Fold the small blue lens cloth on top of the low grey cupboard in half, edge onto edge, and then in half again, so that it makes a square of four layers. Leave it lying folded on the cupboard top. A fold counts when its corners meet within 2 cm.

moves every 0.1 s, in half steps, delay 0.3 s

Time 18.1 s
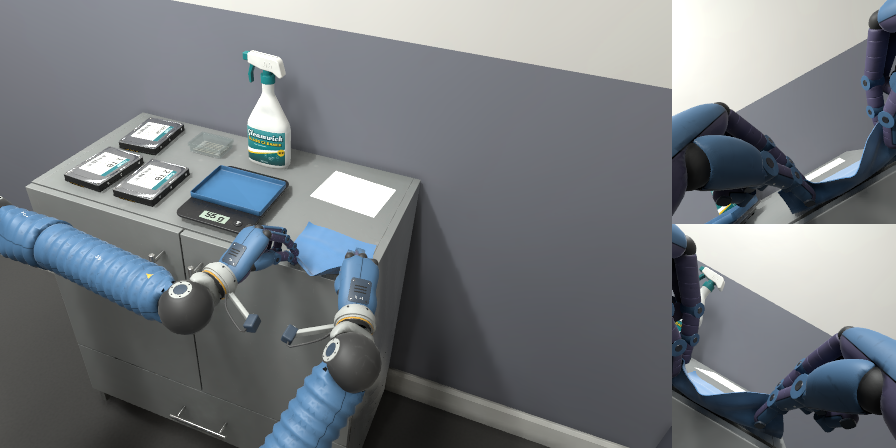C537 R513667434496551586519416551000t516529644i515544643m506536578r491533563e445732306 L487668443560551562481584450000t518473644i518458643m507465578r491468566e339667453

Rm500500496r500501497 Lm500500496r500499497
Rr500501498 Lm500500496r500499497
Rr500502498 Lm501500496r500499497
Rm501500496 Lm501500496r500499498
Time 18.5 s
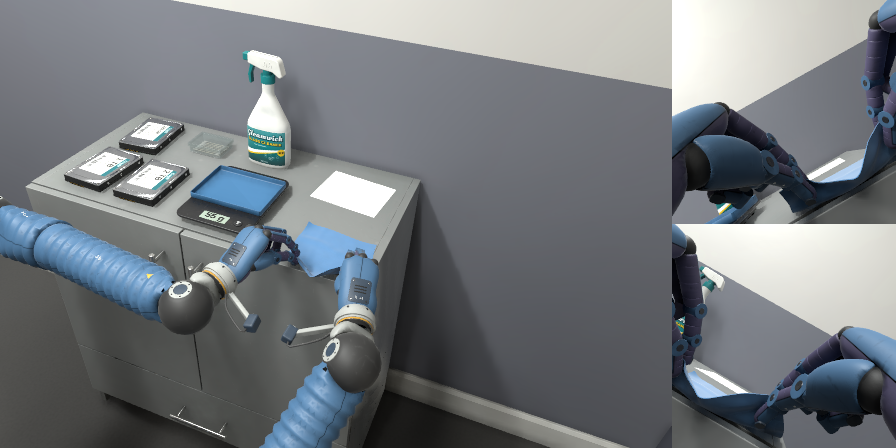C537 R513667434496551586519416551000t516529644i515544643m506536577r491534559e445732306 L487668443560551562481584450000t518473644i519458643m506465574r491467561e339667453

Lr500498498
Lm500500496
hold
Lm500500496
Lm500499496
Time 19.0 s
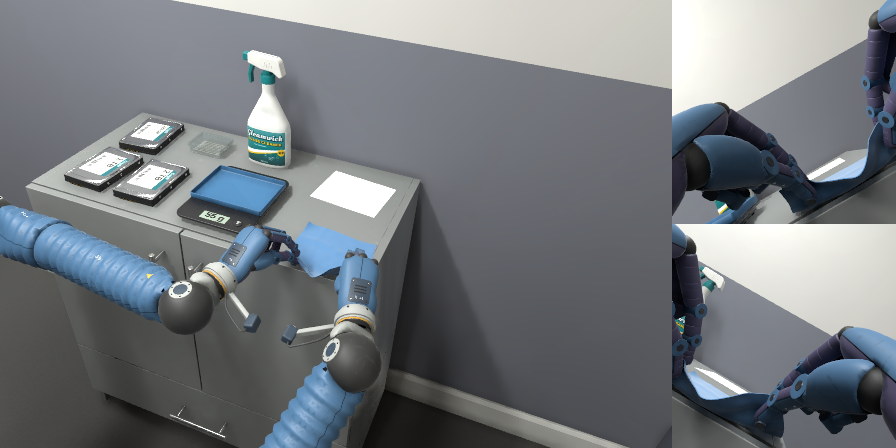C537 R513667434496551586519416551000t516529644i515544643m506537576r491536557e445732306 L487668443560551562481584450000t518473644i519458643m507465572r491464558e339667453

hold
hold
Lm500499498
hold
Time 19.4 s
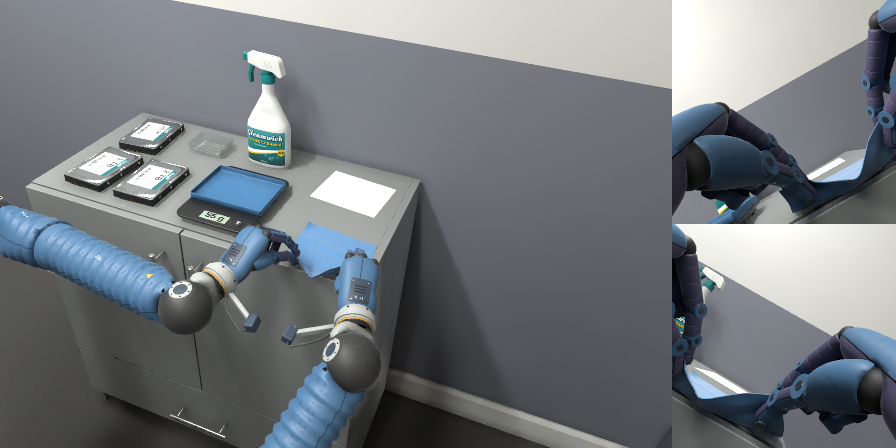C537 R513667434496551586519416551000t516529644i515544643m506537576r491536557e445732306 L487668443560551562481584450000t518473644i519458643m506464568r491464558e339667453

hold
hold
hold
hold
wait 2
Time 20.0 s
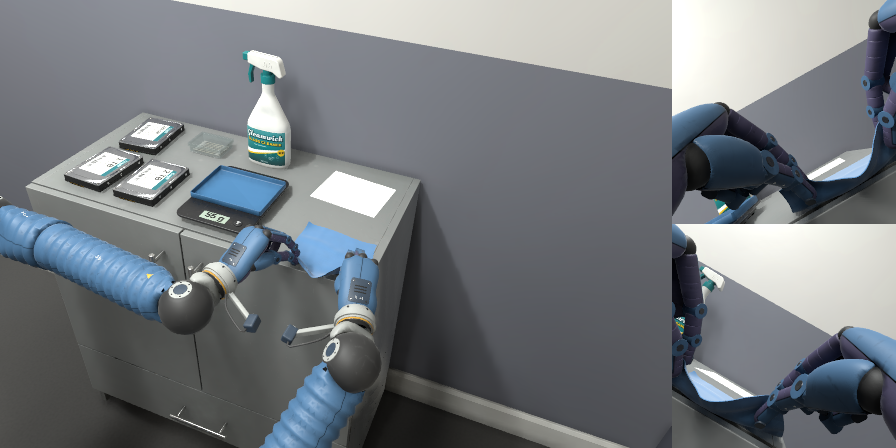C537 R513667434496551586519416551000t516529644i515544643m506537576r491536557e445732306 L487668443560551562481584450000t518473644i519458643m506463567r491464558e339667453

hold
hold
hold
hold
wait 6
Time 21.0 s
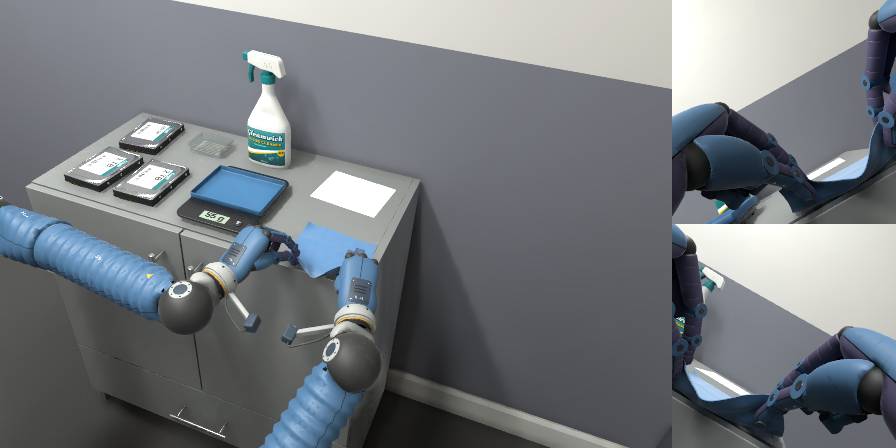C537 R513667434496551586519416551000t516529644i515544643m506537576r491536557e445732306 L487668443560551562481584450000t518473644i519458643m506463567r491464558e339667453

hold
hold
hold
hold
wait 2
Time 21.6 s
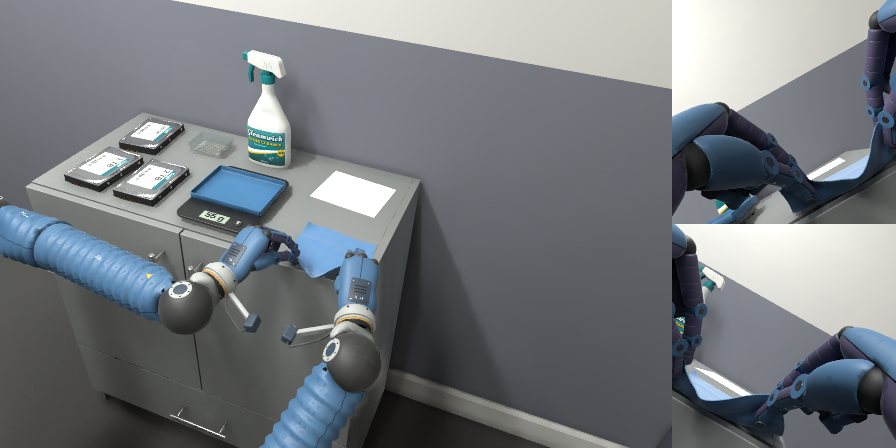C537 R513667434496551586519416551000t516529644i515544643m506537576r491536557e445732306 L487668443560551562481584450000t518473644i519458643m506463567r491464558e339667453

hold
hold
hold
hold
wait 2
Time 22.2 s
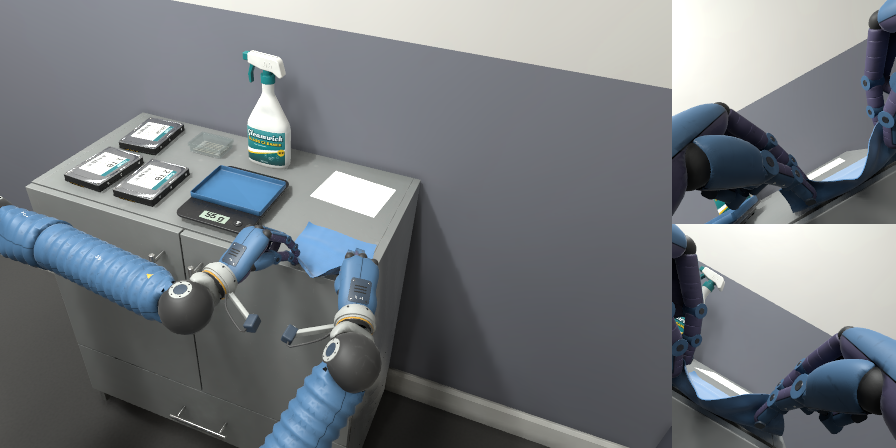C537 R513667434496551586519416551000t516529644i515544643m506537576r491536557e445732306 L487668443560551562481584450000t518473644i519458643m506463567r491464558e339667453

hold
hold
hold
hold
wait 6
